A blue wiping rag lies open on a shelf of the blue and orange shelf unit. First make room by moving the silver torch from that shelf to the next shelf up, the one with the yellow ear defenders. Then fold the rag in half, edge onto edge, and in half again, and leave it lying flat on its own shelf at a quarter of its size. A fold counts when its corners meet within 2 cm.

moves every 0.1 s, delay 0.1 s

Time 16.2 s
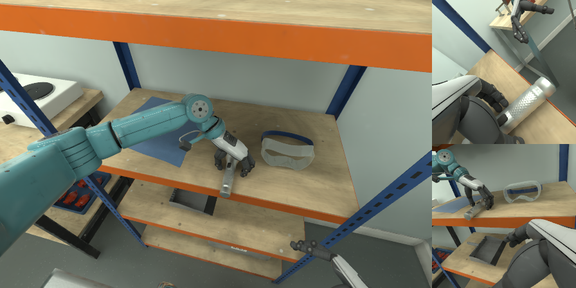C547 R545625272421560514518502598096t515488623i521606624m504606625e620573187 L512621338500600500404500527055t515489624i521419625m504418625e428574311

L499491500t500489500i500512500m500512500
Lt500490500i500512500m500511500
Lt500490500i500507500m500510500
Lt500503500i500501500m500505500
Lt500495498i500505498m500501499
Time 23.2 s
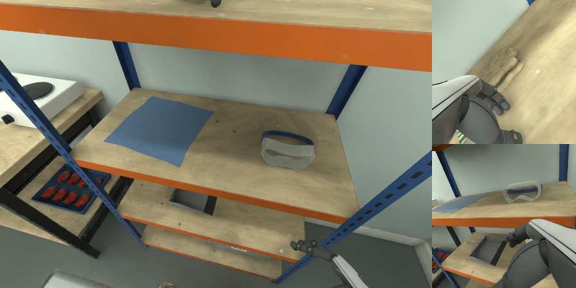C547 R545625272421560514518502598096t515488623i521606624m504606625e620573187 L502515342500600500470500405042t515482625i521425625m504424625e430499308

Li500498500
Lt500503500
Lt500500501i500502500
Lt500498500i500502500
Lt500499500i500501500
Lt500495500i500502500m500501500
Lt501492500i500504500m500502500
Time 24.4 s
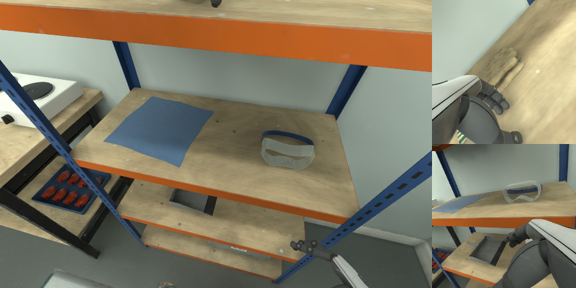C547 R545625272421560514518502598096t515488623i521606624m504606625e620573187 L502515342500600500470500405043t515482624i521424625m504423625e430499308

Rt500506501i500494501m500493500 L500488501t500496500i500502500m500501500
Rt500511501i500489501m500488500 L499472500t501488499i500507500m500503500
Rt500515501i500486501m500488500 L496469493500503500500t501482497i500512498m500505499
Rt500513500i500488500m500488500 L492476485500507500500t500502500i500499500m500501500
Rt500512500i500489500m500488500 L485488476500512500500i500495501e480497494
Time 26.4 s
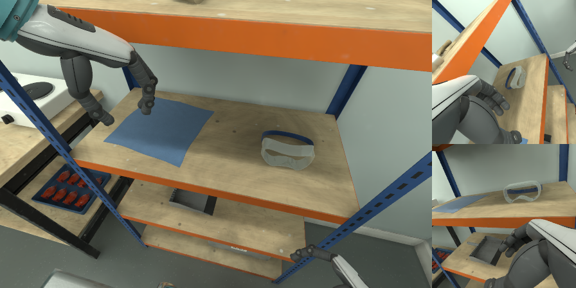C547 R545625272421560513518502598050t515514624i521579626m504580625e620573187 L465548310501600500415501447039t515480624i521426626m504426625e381530288

L494549520501498500500
L495548522501497500500
L497547524500495500500
L498547527500493500500
L500546529501492500500
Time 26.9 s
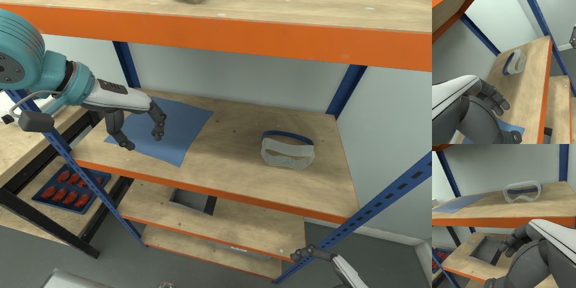C547 R545625272421560514518502598050t515514624i521579626m504580625e620573187 L463574322501600500418501443039t515480624i521426626m504426625e376539282

L502544532501490500500e508510512
L504541534501488500500e512510517
L506539537501486500500
L507537539501485499500
L508534541501483499500
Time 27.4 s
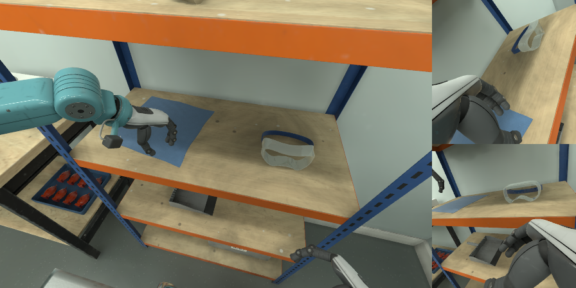C547 R545625272421560514518502598050t515514624i521579626m504580625e620573187 L464597339501600500431501427039t515480624i521426626m504426625e381545288

L509531542501482500500
L510528542501481500500
L507519530501486500500
L504508514501493500500
L501500504
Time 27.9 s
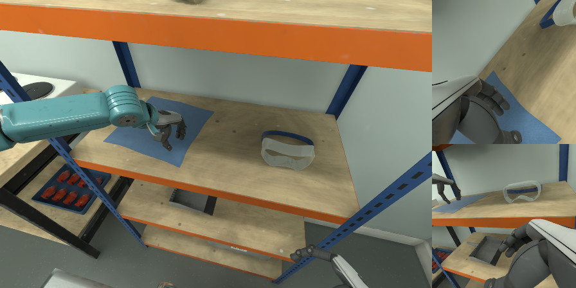C547 R545625272421560513518502598050t515514624i521579626m504580625e620573187 L467611357500600501453501412039t515480624i521426626m504426625e392554299

hold
hold
hold
hold
L500499501
hold
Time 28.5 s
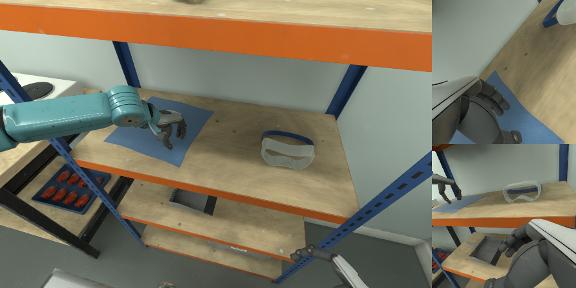C547 R545625272421560514518502598050t515514624i521579626m504580625e620573187 L468611358501600502454502411039t515480624i521426626m504426625e393555300

hold
hold
L500508504
L499517507
L498519506
L499516503
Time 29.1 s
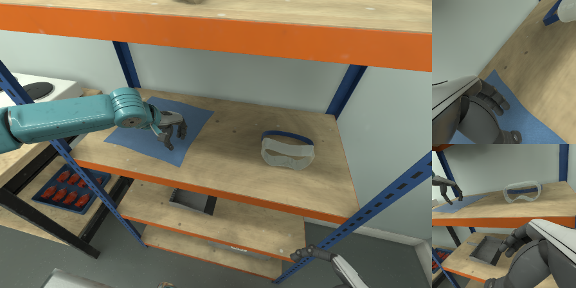C547 R545625272421560514518502598050t515514624i521579626m504580625e620573187 L467614360501600502454502411039t515480624i521426626m504426625e393556300

L500514501
L500512500e502502501
L500507500
L500502500
hold
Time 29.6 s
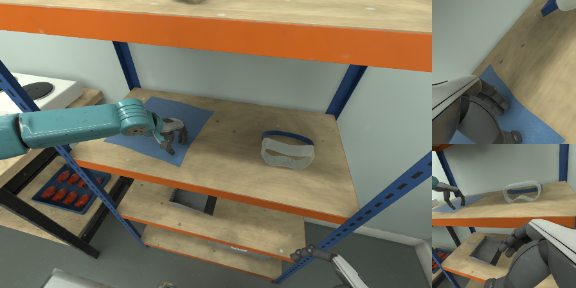C547 R545625272421560514518502598050t515514624i521579626m504580625e620573187 L467621361501600502454502411039t515480624i521426626m504426625e395558301

Lt500501501
L501502499
L508502491500498500500
L517503482500497500500
L522503478500497500500
L523503477500497500500
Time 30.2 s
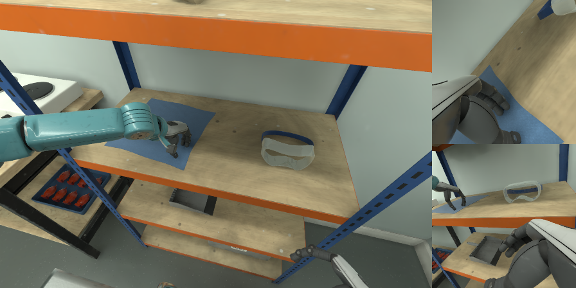C547 R545625272421560514518502598050t515514624i521579626m504580625e620573187 L472620356500600502457502410039t513480624i521426626m504426625e396559301

L522503477500497500500t503501500
L522503477500497500500
L522503477500496500500t503502500
L523503477500496500500e516509507
L523504477500497500500t503502501e518509507
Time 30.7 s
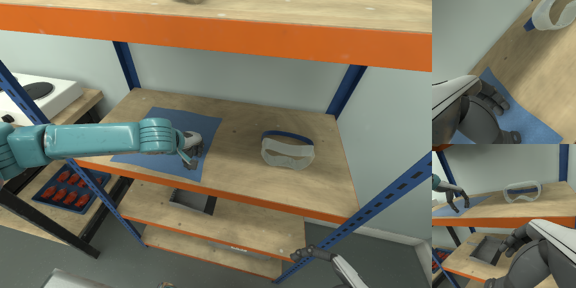C547 R545625272421560514518502598050t515514624i521579626m504580625e620573187 L484620345500600502462502407039t514480624i521426626m504426625e402564304

L521504478500497500500e517510506
L513504485t503502501
hold
L501504498t504503500
hold
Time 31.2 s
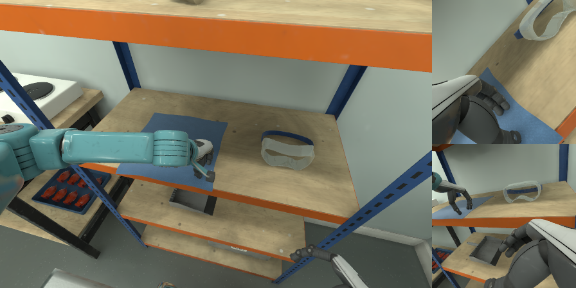C547 R545625272421560514518502598050t515514624i521579626m504580625e620573187 L490620338500600502465502406039t514479624i521426626m504426625e408567307

L501504498t504504500
L502504495500501500500
L504504491500502500500
L504504489500502500500
L504504489500502500500t502503501
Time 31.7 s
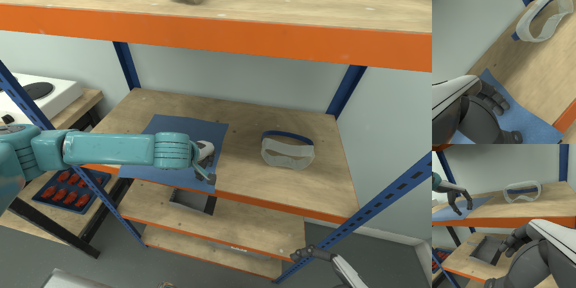C547 R545625272421560514518502598050t515514624i521579626m504580625e620573187 L492621336500600502463502407040t516480624i521426626m504426625e409568307

L503504492
hold
L500504498t501503501
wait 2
Re504497504
Re507494508
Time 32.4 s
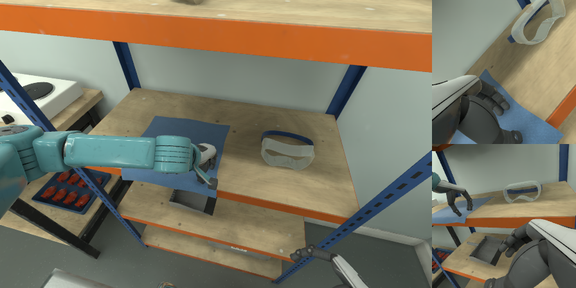C547 R545625272421560514518502598050t515514624i521579626m504580625e621573188 L493620334500600502462502407039t516480625i521426626m504426625e410568307

Re509493511
Re508493511 Lt500504500
Re508493511
Re508493511
Re508493512
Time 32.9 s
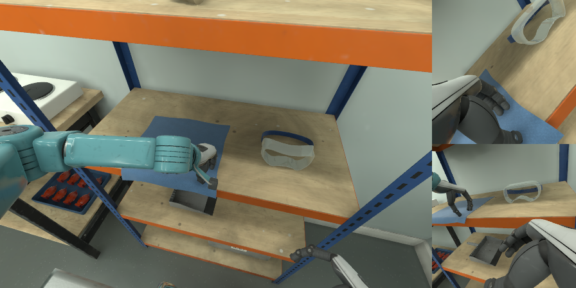C547 R545625272421560514518502598050t515514624i521579626m504580625e625569193 L493620334500600502462502407040t516481624i521426626m504426625e410568307

Re508492512
R493500508504501498500t500494500i500506500m500505500e500507510 L496497499502500499500t500510501i500494500m500494501
R480500522513502495500e486533507 L489485499507499499500t500517500i500489500m500489500
R469499532519503492500e472552506 L476479501513497498500t500513500
R466499535520503491500 L459486503517495497500t500503500
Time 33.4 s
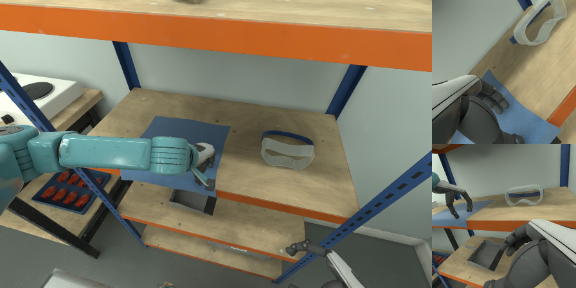C547 R541625276423561520519493598058t515510624i521584626m504583625e624574197 L491618334501600506463506407055t515490625i521420626m504420626e407567306

R466500535520503491500 L447495504519495496500t500497500
R467500535521503491500 L444499503520495496500
R467500535521503491500 L444500501521495497500e456487458
R467501535520503491500 L444502497521495497500e462484458
R467501534519503492500 L444504493521495497500e467483459
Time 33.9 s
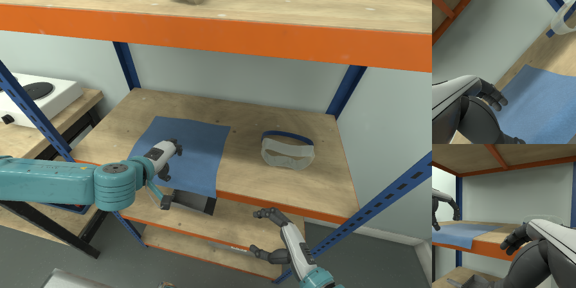C547 R523625296435560547520454587061t515509624i521585626m504585625e601601201 L465614337505592540472540412062t516492625i521415626m504415625e385563288

R466500533518503493500e434527505 L444506489521494497500
R467501529513503494500e439519508 L446510488520495497500
R468501523508502496500e457512515 L451517490517496497500
R469500519504501498500e478507524 L460524493514497498500
R470500517e490504531 L471530498510497499500
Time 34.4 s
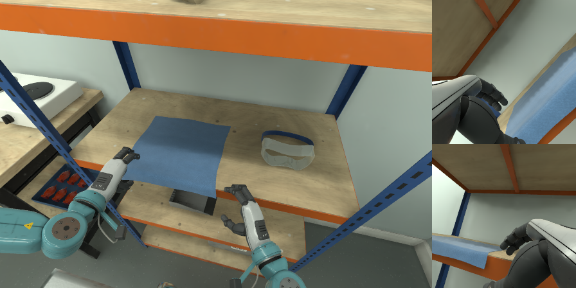C547 R506625313444551565517430570061t515509624i521585626m504585625e570614206 L437617333505571570482569430062t516492625i521415626m504415625e373556271

R477500512e495502525 L483526502506498499500
R489501505 L493513502
hold
hold
hold
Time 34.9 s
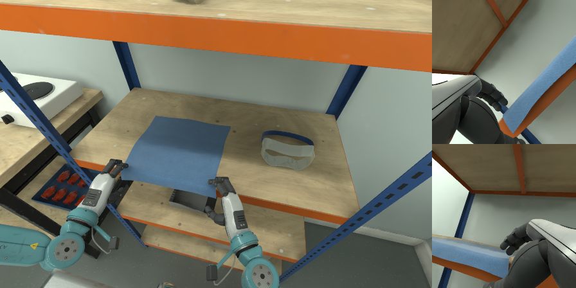C547 R496625318444551566517429569061t515509624i521585626m504585625e567615215 L429626332504564577485577437062t516492625i521415626m504415625e375561272

hold
hold
L500501500
hold
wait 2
R502502506504500499500 L502501507
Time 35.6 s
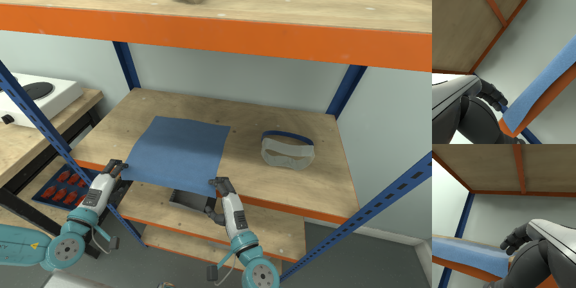C547 R496625318444551566517429569061t515509624i521585626m504585625e567615215 L429626333504564577485576437062t516492625i521415626m504415625e375561272

R504504512507500498500 L504502514
R505503515 L505502518
R504501515502500500500 L505501516
R503500513 L503500512
R502500510 L502499509
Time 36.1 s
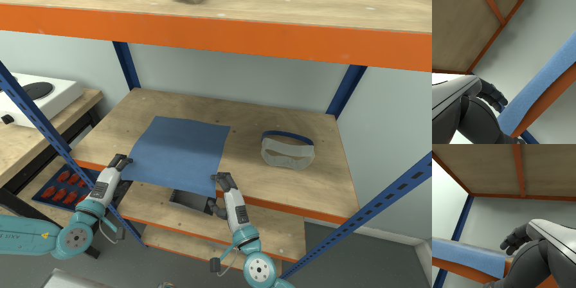C547 R498626323445547569516425564061t515509624i521585626m504585625e569615222 L430627339504564577485576437062t516492625i521415626m504415625e376563274

R502497506 L501496505
R501494502 L500493502
R500492499 L500491500
R499491498 L500490499
R499491497 L499490497
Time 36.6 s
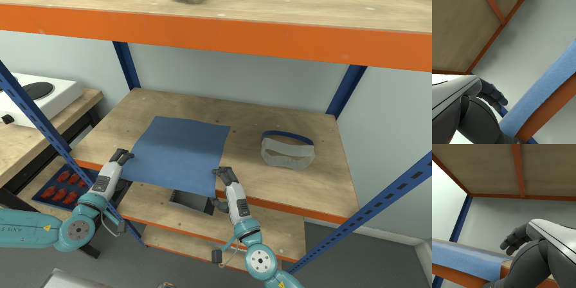C547 R499624326445547569516425564061t515509624i521585626m504585625e569615223 L431625341504564577485576437062t516492625i521415626m504415625e376562274

R499491495 L499491494
R499491494e504500496 L498490493
R498490494e506499499 L498490493
R499490495 L499490495
R499490496 L500490496
